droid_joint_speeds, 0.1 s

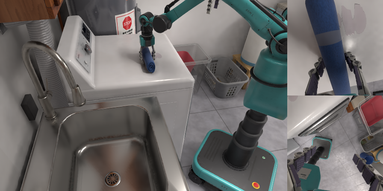R joints 9 12 121 0 90 -9, 479 -251 1199, 0 0 -100, 0 -100 0, 116. L joints 1 61 130 0 90 -47, 688 189 981, -1 0 -100, -72 -70 1, 55. Torso joints 330. Camera 64 1105 1631, 45 -62 -65, -82 -57 -2

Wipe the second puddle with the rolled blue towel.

[0.00, -0.01, 0.00, 0.00, 0.00, 0.00, 0.00, -0.18, 0.27, -0.35, 0.00, 0.00, 0.18, 0.60, 0.000]
